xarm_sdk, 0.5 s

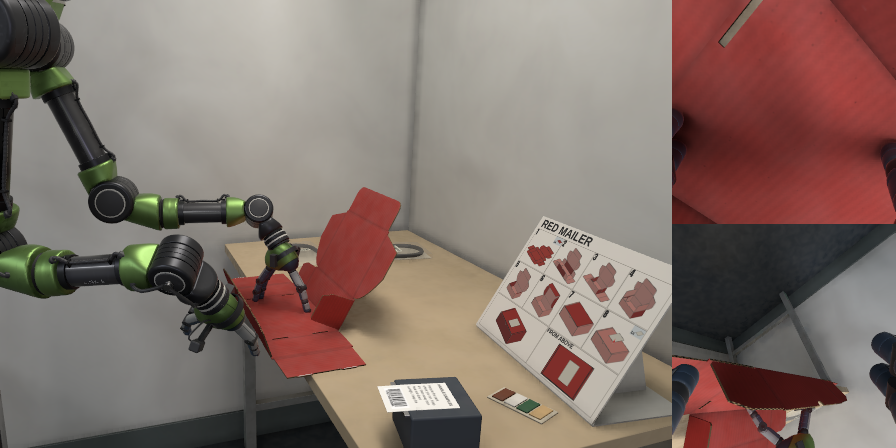R 389 -238 82, 12 66 -74, -82 48 29, 118, tips 0 -68 146, 12 66 147, -12 67 148. L 590 71 16, 0 0 -100, 64 -77 0, 126, tips 0 76 145, 12 -74 146, -12 -75 146. Base. Camera 234 -1253 553, 34 91 -24, 94 -35 2
right.set_servo_cartesian([389.1, -238.4, 82.4, 158.4, 37.2, -133.8])
right.set_gripper_position(792)
right.move_thumb(0.0, -68.1, 146.0)
right.move_index(11.5, 66.4, 147.3)
right.move_middle(-11.5, 66.9, 147.6)
left.set_servo_cartesian([590.0, 70.9, 15.7, -179.8, -0.1, 39.9])
left.set_gripper_position(850)
left.move_thumb(0.0, 75.7, 145.1)
left.move_index(11.5, -74.5, 146.3)
left.move_middle(-11.5, -74.5, 146.3)
base.move(0.0, 0.0, 0.0)

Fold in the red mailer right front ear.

right.set_servo_cartesian([395.2, -159.1, 65.0, 159.7, 35.1, -133.0])
right.set_gripper_position(846)
right.move_thumb(0.0, -74.9, 145.0)
right.move_index(11.5, 74.1, 146.1)
right.move_middle(-11.5, 73.8, 146.5)
left.set_servo_cartesian([588.9, 71.8, 3.2, -180.4, 0.2, 39.8])
left.set_gripper_position(796)
left.move_thumb(0.0, 72.1, 146.8)
left.move_index(11.5, -65.2, 149.8)
left.move_middle(-11.5, -62.2, 150.3)
